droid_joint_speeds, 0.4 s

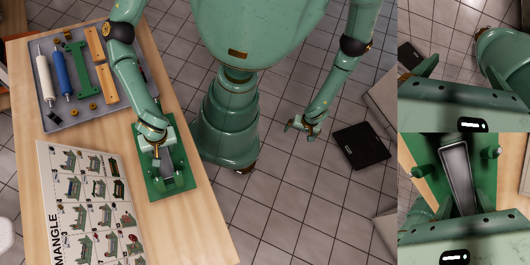R joints 45 23 -65 76 79 -99 39, 454 -150 904, 0 0 -100, 61 -79 0, 56. L joints -19 21 -21 54 32 -33 15, 75 344 621, 1 0 -100, 0 -100 0, 110. Torso joints 499. Base. Camera 721 73 1765, -39 -13 -91, -33 94 1

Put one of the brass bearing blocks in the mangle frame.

[0.15, 0.17, 0.05, 0.34, 0.35, -0.37, 0.31, 0.49, 0.00, 0.00, 0.00, 0.00, 0.00, 0.00, 0.00, 0.00, 0.000, 0.000, 0.000, 0.000]
